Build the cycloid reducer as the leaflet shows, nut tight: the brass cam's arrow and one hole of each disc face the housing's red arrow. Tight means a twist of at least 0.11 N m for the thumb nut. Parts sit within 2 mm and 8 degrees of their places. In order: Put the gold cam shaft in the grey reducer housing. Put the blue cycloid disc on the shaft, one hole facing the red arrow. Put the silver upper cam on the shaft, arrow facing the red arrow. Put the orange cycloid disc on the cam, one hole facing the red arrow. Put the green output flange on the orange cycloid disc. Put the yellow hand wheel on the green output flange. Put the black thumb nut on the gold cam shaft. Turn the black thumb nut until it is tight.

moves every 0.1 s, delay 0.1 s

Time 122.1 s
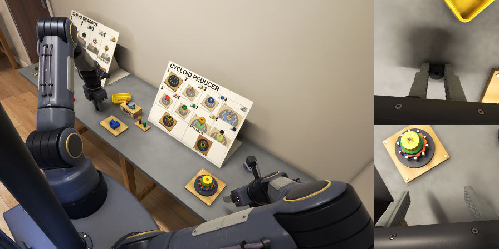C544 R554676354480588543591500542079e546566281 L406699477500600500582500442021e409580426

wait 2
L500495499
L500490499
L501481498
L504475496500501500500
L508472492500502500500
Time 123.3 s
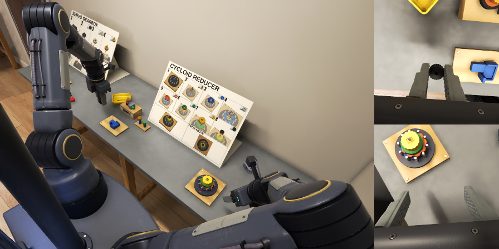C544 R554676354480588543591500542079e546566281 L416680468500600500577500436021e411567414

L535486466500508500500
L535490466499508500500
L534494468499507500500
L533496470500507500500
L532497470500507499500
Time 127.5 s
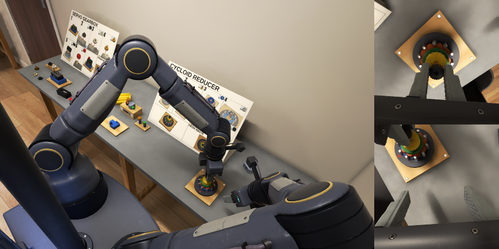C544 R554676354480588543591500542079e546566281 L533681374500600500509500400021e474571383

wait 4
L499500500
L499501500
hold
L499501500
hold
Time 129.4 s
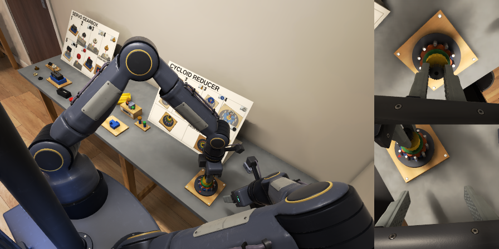C544 R554676354480588543591500542079e546566281 L533684374500600500509500400021e475572383

L499501500
hold
L498501500
hold
L499501500
hold
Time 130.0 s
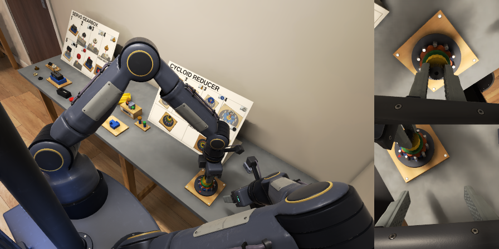C544 R554676354480588543591500542079e546566281 L533685374500600500509500400021e476572383

L499499500
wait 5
L499499500500502500500
L499500500500507500500
L499501500500514500500
L499501500500521500500
L499501499500527500500
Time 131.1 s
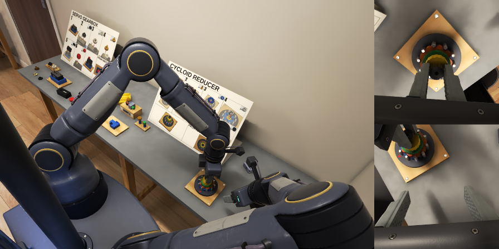C544 R554676354480588543591500542079e546566281 L533685374500600500502500400021e476573384

L499501499500531499500
L499501499500534499500
L499500499500535500500
L499500499500536500500
L499500499499535500500
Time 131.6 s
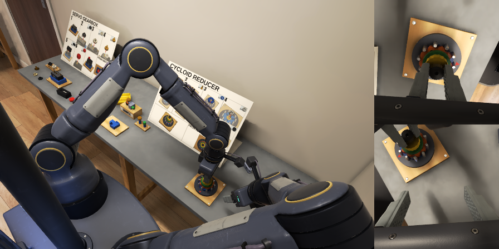C544 R554676354480588543591500542079e546566281 L533685374500600500444500417021e475575389

L499500499500535500500
L499500499500535499500
L499500499499535500500
L499501499500534500500
L499501499500535499500
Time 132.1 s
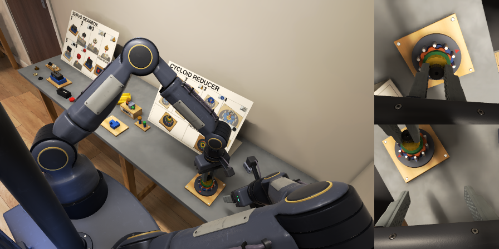C544 R554676354480588543591500542079e546566281 L532685374499600500405499468021e474578396

L499500499499535500500
L499500499499535500500
L498500499500536500500
L498500499500535500500
L498500499499534500500
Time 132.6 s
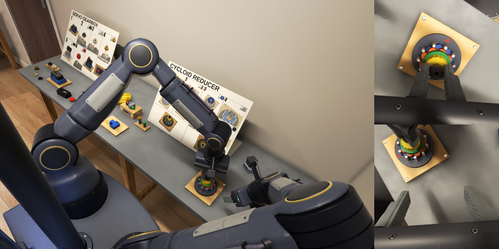C544 R554676354480588543591500542079e546566281 L532685374500600500404500527021e474582401

L498501499499534500500
L498501499500534500500
L498500499500532500500
L498500500500530500500
L498501500500527500500
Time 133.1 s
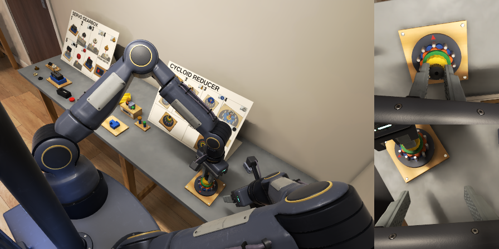C544 R554676354480588543591500542079e546566281 L532685374500600500444500583021e473586406

L499501499500521500500
L499501499500513501500
L499501499500507500500
hold
hold
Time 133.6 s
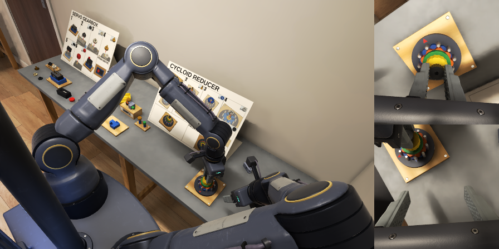C544 R554676354480588543591500542079e546566281 L532685374500600500474500597020e473588408

L499499500500500500500
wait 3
L499499500500500500515
L499499500500500500510
hold
hold
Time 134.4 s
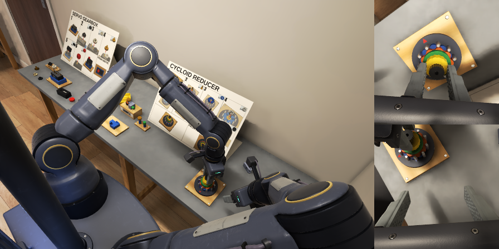C544 R554676354480588543591500542079e546566281 L532685374500600500475500597029e472588408

hold
hold
L499500500500498500500
L498500500500491500500
L498500499500483500500
L499499499500473500500
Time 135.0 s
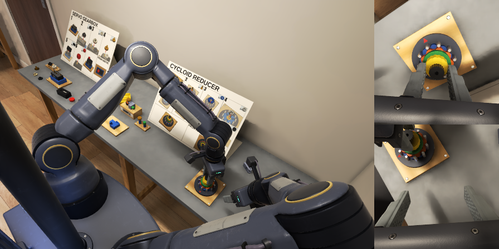C544 R554676354480588543591500542079e546566281 L532685374500600500469500595030e473587407

L499499500500464500500
L499499500500457500500
L499499500500453500500
L499498500500450500500
L499498500500449500500
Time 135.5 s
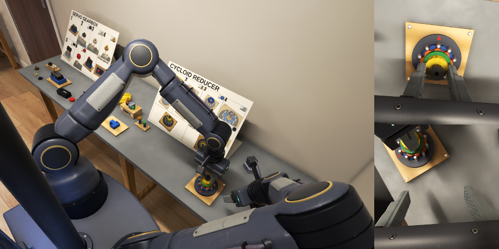C544 R554676354480588543591500542079e546566281 L532685374500600500416500554030e473583402

L498499500500450500500
L499499500500450500500
L499499500500449500500
L499499500500450500500
L499499500500450500500
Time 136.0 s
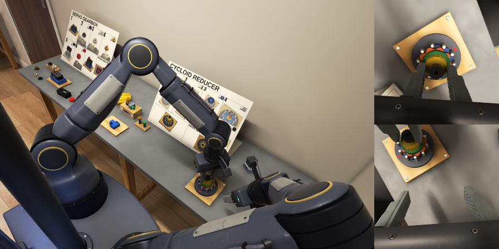C544 R554676354480588543591500542079e546566281 L532684374500600499407500463030e474577394

L499499500500450500500
L499499500500450500500
L498499500500452500500
L499499500500454500500
L499499500500459500500
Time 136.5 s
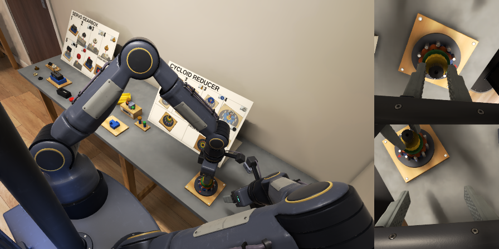C544 R554676354480588543591501542079e546566281 L532684374500600500474500403030e475573385

L499499500500470500500
L498499500500479500500
L499499500500490500500
L499500500500497500500
hold
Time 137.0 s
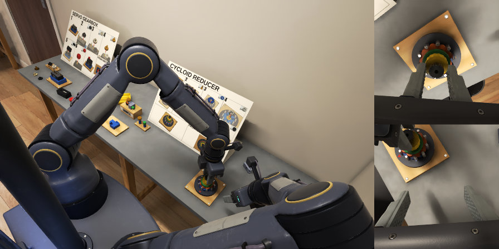C544 R554676354480588543591500542079e546566281 L533684374500600500525500403030e476571380

hold
L498499500500500500495
hold
L499499500
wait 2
L499499500500500500495
